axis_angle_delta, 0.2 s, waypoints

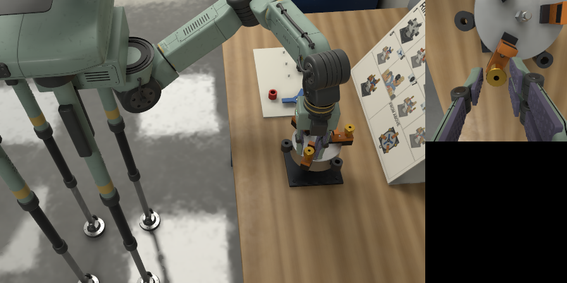R 640 -233 161, 0 0 -100, 99 -10 0, 31. Base. Camera 409 -854 1009, 1 61 -79, 100 -6 -4

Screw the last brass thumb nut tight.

position: 0.0 0.0 0.0; rotation: 0.00 0.00 1.00 29.5
base: 0.0 0.0 0.0
